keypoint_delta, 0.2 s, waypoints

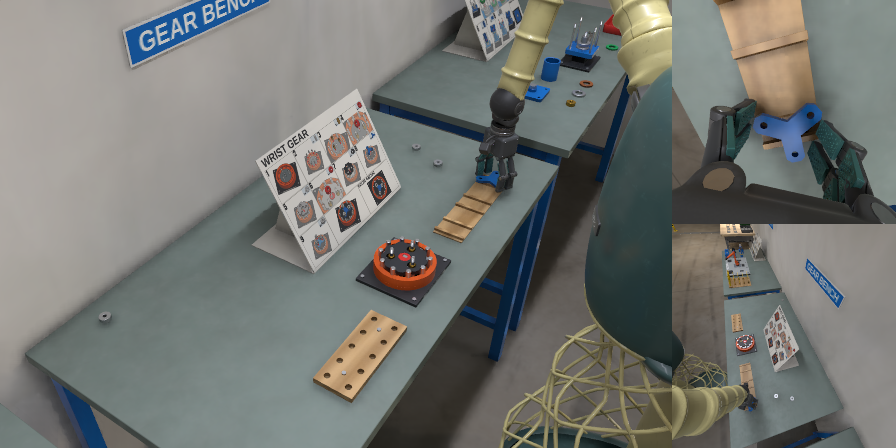R 433 992 1454, 0 100 0, -44 0 90, 78. Base. Camera 1019, 0 62 78, 100 1 0

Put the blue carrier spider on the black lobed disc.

R500500500 B500500500
